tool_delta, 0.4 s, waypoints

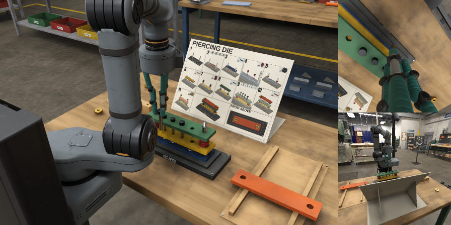R -43 493 810, 0 100 1, -59 0 -80, 19. Base. Camera 686, -2 53 85, 100 3 0

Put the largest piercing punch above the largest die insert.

R582447475501500507492 B500500500
